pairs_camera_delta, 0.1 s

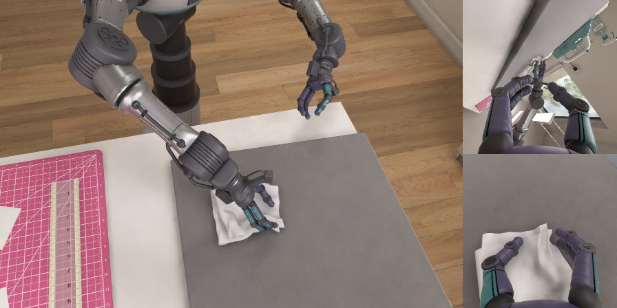R 68 106 694, 65 60 47, -11 68 -73, 40, tips 0 -26 96, 8 25 97, -8 25 97. L 163 -86 791, -29 91 -30, 64 -5 -77, 18, tips 0 15 96, 8 -14 97, -8 -14 97. Camera 1510, 3 -58 -82

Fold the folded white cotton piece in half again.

R: position x=+0 y=-1 z=-2 grip=-1 thumb thumb_x=+0 thumb_y=+1 thumb_z=+0 index index_x=+0 index_y=+0 index_z=+0 middle middle_x=+0 middle_y=+0 middle_z=+0 | L: thumb thumb_x=+0 thumb_y=+0 thumb_z=+1 index index_x=+0 index_y=+0 index_z=+0 middle middle_x=+0 middle_y=+0 middle_z=+0
